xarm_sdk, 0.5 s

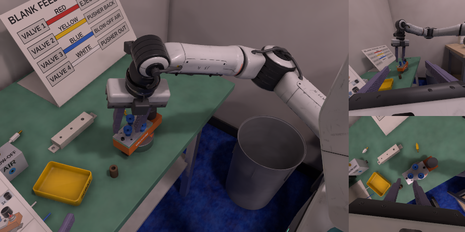R 568 -114 983, 25 2 -97, -60 -78 -18, 43. L 395 123 1045, 39 -92 -7, -92 -39 -3, 128. Camera 200 251 1602, 36 -57 -74, -80 -60 7
right.set_servo_cartesian([568.0, -114.2, 983.2, -169.5, -10.5, -39.7])
right.set_gripper_position(284)
left.set_servo_cartesian([394.7, 123.2, 1044.9, -154.0, -85.5, -93.1])
left.set_gripper_position(850)

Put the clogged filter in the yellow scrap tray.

right.set_servo_cartesian([560.2, -54.7, 947.4, -176.9, -23.7, 1.1])
left.set_servo_cartesian([394.7, 123.3, 1044.9, -154.1, -85.5, -93.0])
